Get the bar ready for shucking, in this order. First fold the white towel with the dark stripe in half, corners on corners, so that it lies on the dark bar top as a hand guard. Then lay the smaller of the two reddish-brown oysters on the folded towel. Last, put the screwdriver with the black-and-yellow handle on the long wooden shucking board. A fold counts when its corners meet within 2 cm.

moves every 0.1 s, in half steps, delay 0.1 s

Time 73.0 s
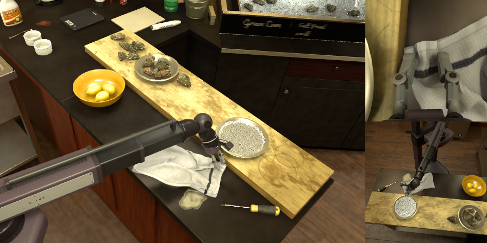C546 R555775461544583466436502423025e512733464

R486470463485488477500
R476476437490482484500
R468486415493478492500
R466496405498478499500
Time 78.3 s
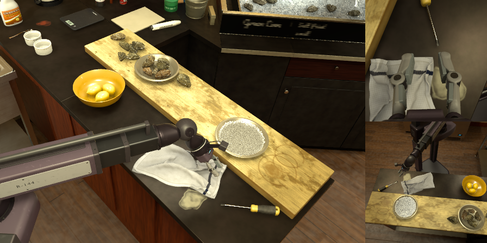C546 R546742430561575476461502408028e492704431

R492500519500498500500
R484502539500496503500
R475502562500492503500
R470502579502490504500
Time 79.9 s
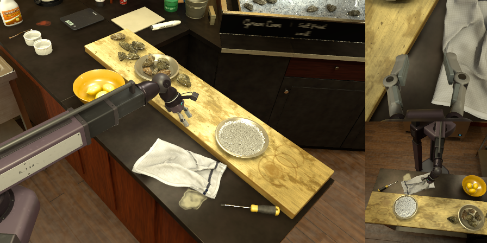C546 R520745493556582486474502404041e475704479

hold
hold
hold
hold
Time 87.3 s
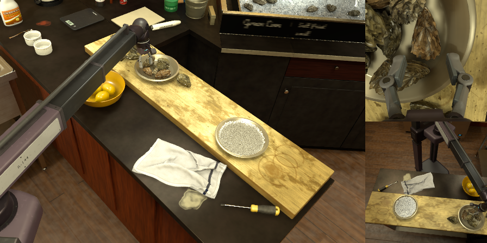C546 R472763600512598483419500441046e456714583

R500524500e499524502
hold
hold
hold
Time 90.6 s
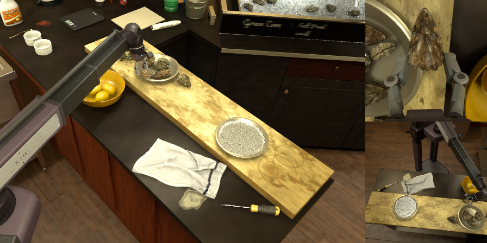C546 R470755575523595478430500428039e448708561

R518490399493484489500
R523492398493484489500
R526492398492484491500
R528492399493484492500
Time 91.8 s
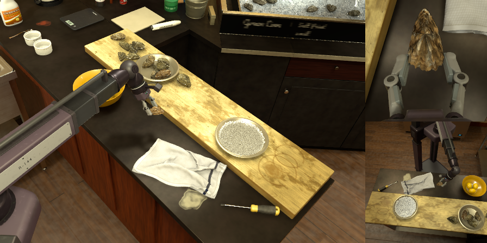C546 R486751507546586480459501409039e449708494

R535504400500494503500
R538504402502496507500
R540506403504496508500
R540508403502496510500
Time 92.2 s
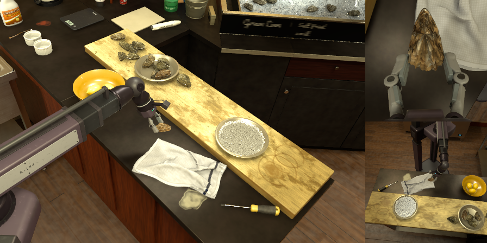C546 R493752484545588483463501407039e454708472

R535508405502496510500
R532506410502498510500
R522504428
R515502453500500503500
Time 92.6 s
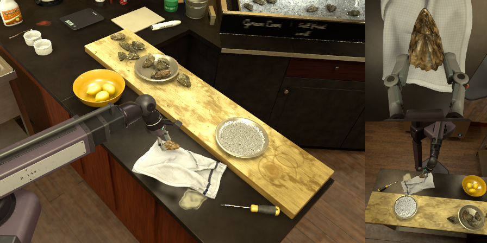C546 R501754463538591487466501406039e463708453

R506502479500498503500
R502500494
hold
hold
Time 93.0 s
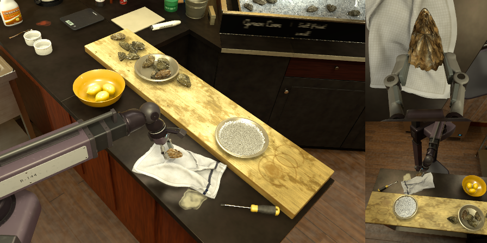C546 R503754457537592487467500406039e465708447

hold
R500508500e500508500
R500522500e500522500
R500538500e502536501
R500550500e503542500
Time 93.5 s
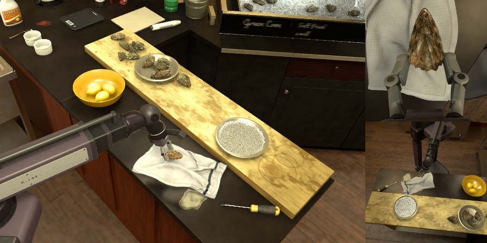C546 R503757457537592487467500406039e465710447

R500556500e504544501
R499556502e504544501
R499554502e502542501
R500552500e502542501
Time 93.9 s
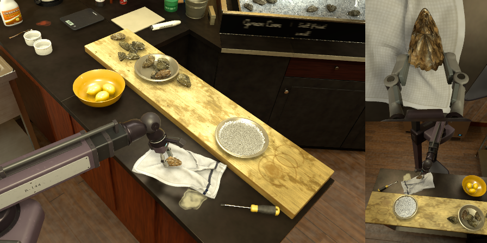C546 R503768457535593488467500406039e465720447

R500554500e502542501
R500548500e499544502
R500538500e496540502
hold
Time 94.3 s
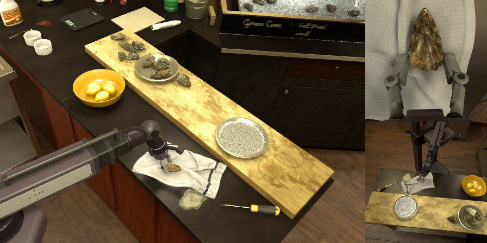C546 R503777457536592488467500406039e465730447

hold
hold
hold
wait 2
R500500500500500500515
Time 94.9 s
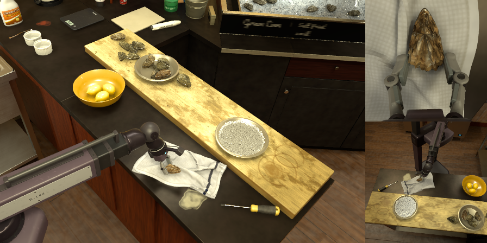C546 R503779457537592487467500406039e465732447

hold
R502500501
hold
hold
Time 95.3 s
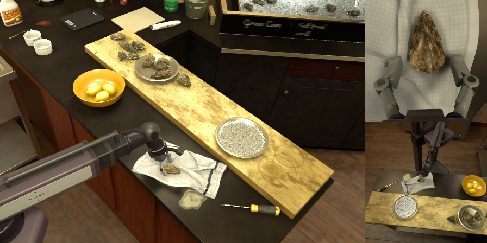C546 R503779457537592487467500406054e465732447

hold
R500496500
R500482500e499484502
R500466500e499466502
R500456500e499458502
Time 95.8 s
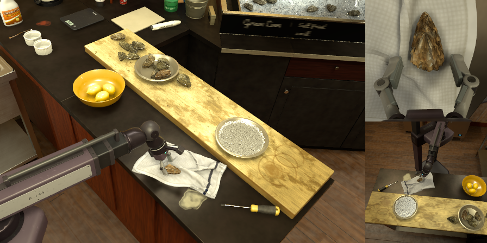C546 R503776457537592487467500406054e465731447

R500456500e499456502
R500464500e499464502
R500480500e499480502
hold
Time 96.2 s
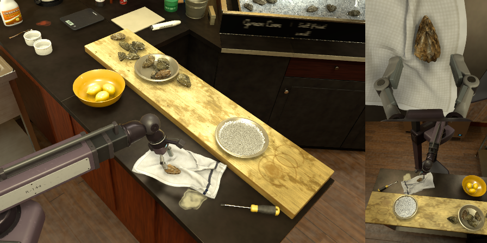C546 R503768457537592487467500406054e465722447

hold
hold
hold
R516498493498500499500
R537498483500498497500
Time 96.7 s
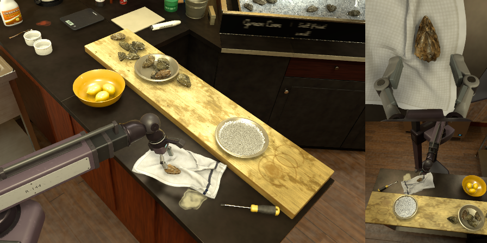C546 R503768457537592487467500406054e465721447

R560498474500498497500
R575496465498496496500
R585494461498496493500
R589494456498496493500
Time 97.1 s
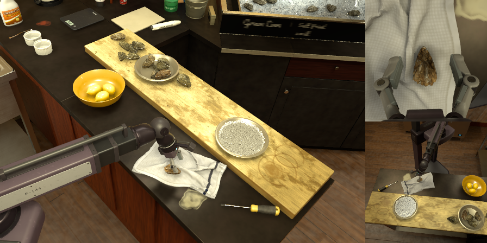C546 R515767451539591487469500405054e475721443

R590494455498494493500
R589494456498494493500
R590494455498496493500
R590494452498496493500
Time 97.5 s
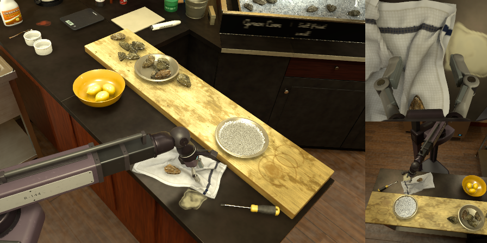C546 R535766441544589488472501404054e491721435

R589494451498496493500
R587494452498496493500
R586494457498496493500
R588494458499494492500
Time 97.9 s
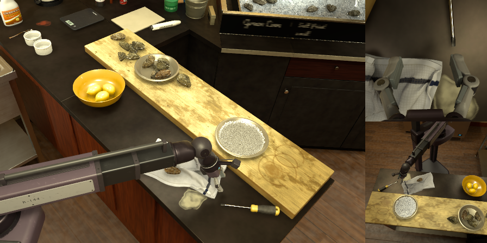C546 R555765431548587488475501403054e508721427

R589494456498494493500
R590492455499496494500
R586492457499496494500
R580494459498496493500
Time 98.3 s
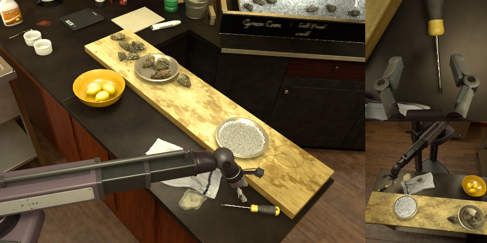C546 R575764421553584490479501402054e525721418

R562496471
R541496481500498497500
R519496492500498497500
hold
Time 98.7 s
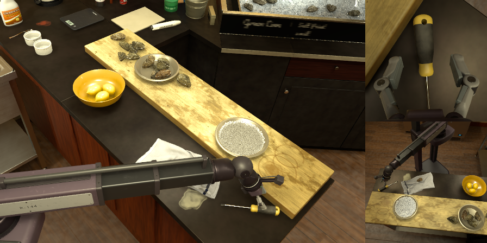C546 R589763414555583490482501402054e537721412

hold
hold
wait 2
R500504500
R500516500e500516500
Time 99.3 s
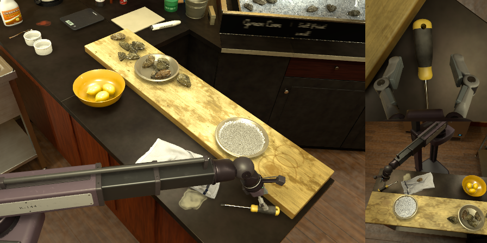C546 R589763414556582490482501402054e538721412

R500534500e503532500
R500548500e503542500
R500556500e506546499
R502556501e506544499
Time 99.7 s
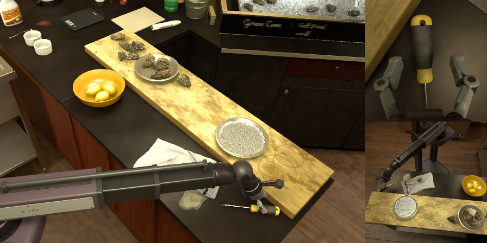C546 R589769414556582490482501402054e538728412

R502552501e503542500
R500544500e497542500
R497528500e494532501
R499510502
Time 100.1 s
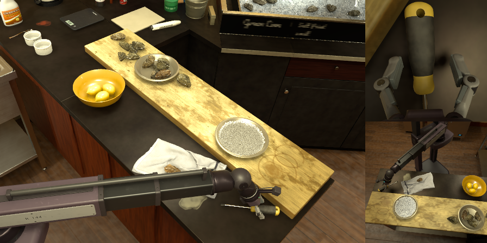C546 R590779414556583491482501402054e538738412

hold
hold
R500500500
hold
R504500501500500500490
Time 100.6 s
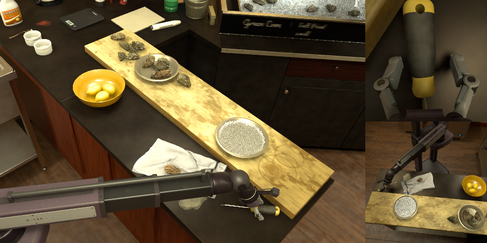C546 R590781414556582490482501402054e538739412

R512500502
R512500502500500500476
R509500502
R504500501500500500479
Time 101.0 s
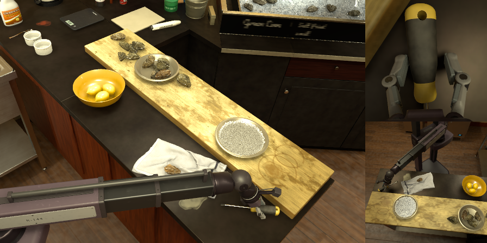C546 R591781414556582490482501402036e539739412

hold
hold
hold
R500496500
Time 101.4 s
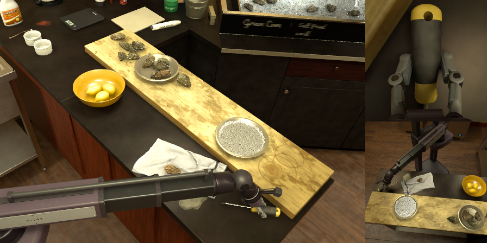C546 R592781414556582491482501402032e540739412

R500482500e500482500
R499464502e498466499
R497452500e497456500
R500446500e494456501
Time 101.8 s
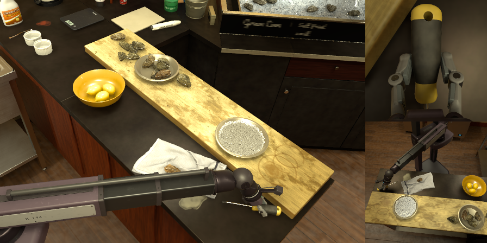C546 R592777414556582491482501402032e540735412

R500448500e497456500
R500456500e500458500
R500468500e503466500
R500488500
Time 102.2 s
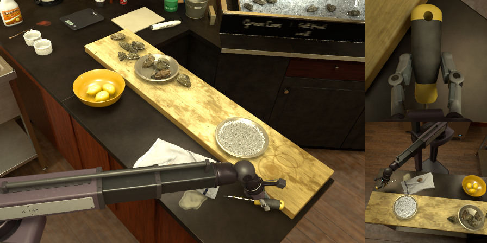C546 R592766414557582490482501402032e540725412

hold
hold
hold
R512500517
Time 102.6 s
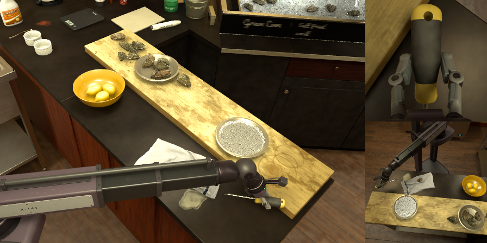C546 R592765414556582490482501402032e540723412

R531500535500498500500
R550500553
R562500566500496500500
R566500571500496500500
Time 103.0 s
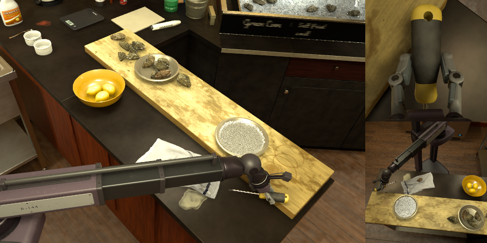C546 R598765421556582491483501402032e546723418

R563500572500496500500
R563500574500496500500
R565500573500496500500
R567500570501496498500
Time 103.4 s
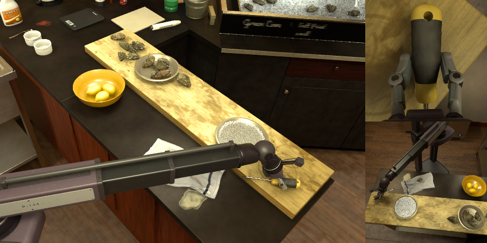C546 R612765437556582492486501401032e561723432

R564500564501496498500
R551498551
R534498538500498500500
R516498518
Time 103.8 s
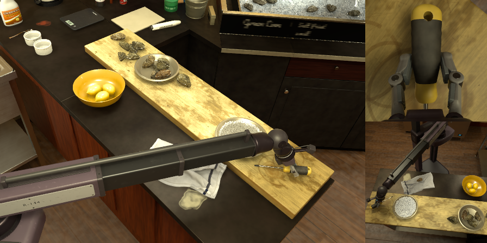C546 R626765451557582494488501401032e575724444

hold
hold
R500500500
R500510500e501508498
